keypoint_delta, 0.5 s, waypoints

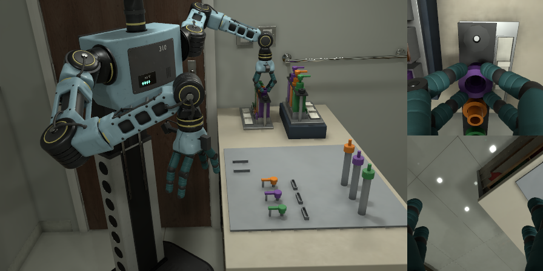R -45 472 768, 0 100 0, 63 0 77, 112, tips 19 -66 131, 19 66 131, -19 66 131, -19 -66 131. L 256 540 1634, 0 100 0, -100 0 1, 13, tips 19 13 130, 19 -16 131, -19 -16 130, -19 18 130. Base. Camera 720, -2 43 90, 100 4 0

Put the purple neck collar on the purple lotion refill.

R500500500 L500504500512500500488500500t500498499i500509496m500506498r500489496 B500500500
